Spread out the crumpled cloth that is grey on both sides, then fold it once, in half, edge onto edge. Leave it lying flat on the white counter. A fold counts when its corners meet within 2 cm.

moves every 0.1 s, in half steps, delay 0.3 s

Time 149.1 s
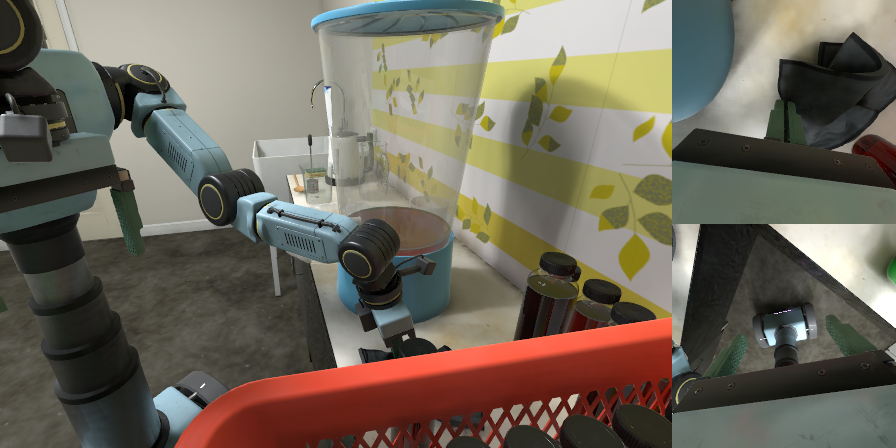C523 R432538323500600500445500416110e374493276 L524602359527596505520500402004e448544401

L497446497492490494500
L499432496490488493500
L499424496488486493500
L500420494487484491500
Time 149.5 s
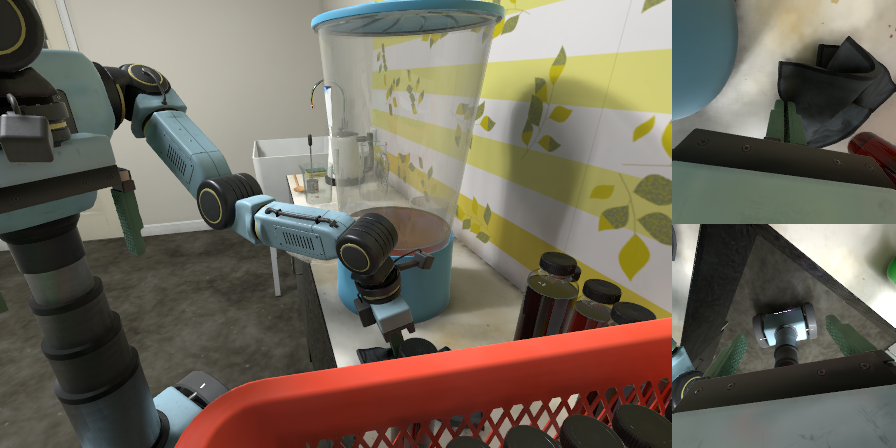C523 R432538323500600500445500416110e374493276 L523597359529596503523496403004e446548402

L500420492485484490500
L501420487482482487500
L502420487481478485500
L506418484479476485500
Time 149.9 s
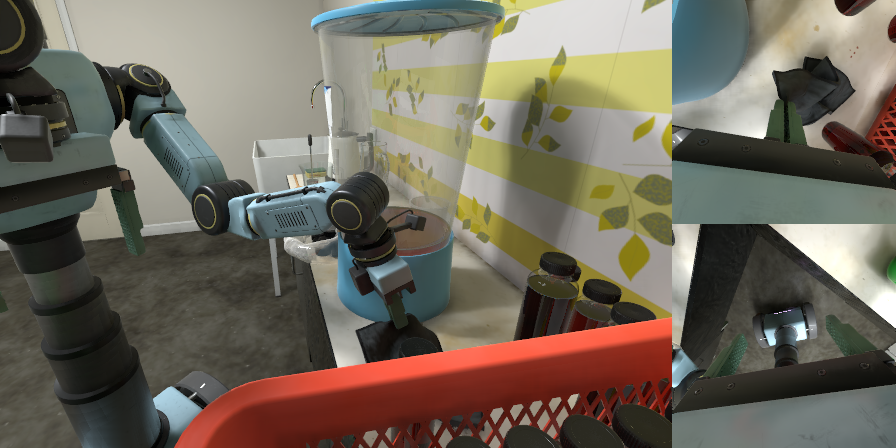C523 R432538323500600500445500416110e374493276 L523580359535594497532485407004e444549401

L506416484479476485500
L506418484479476485500
L505422482477476484500
L505426482477474484500
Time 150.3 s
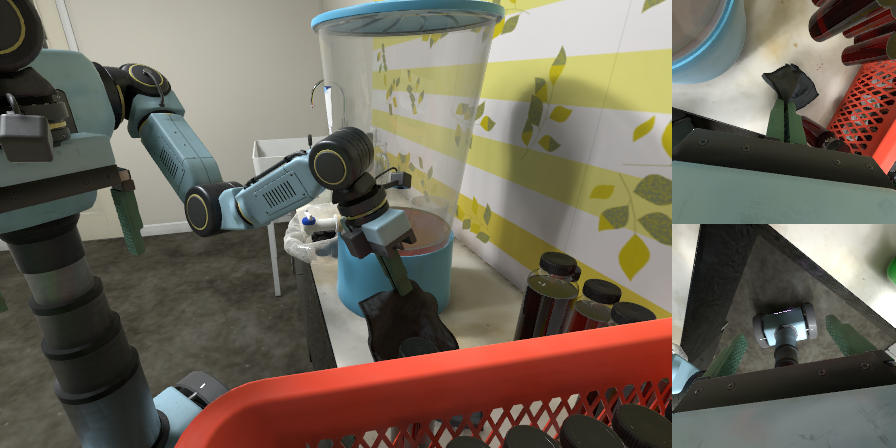C523 R432538323500600500445500416110e374493276 L523562356545589489544467416004e442547397

L505430480479474483500
L505434480479476483500e498488486
L505438482479476483500e508492498
L506446486479478485500e508492500
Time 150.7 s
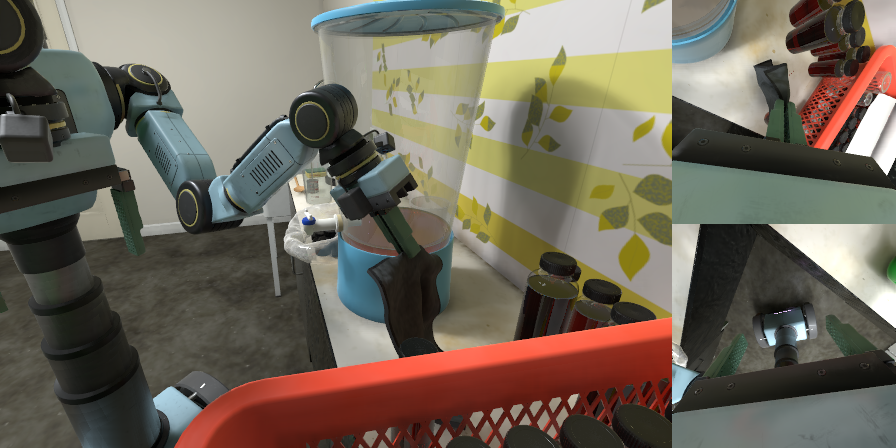C523 R432538323500600500445500416110e374493276 L524545352557581484554449433004e440544392

L504452486482482488500e508490500
L502464487487486491500e509492502
L502478493492490494500e507496504
L501492498
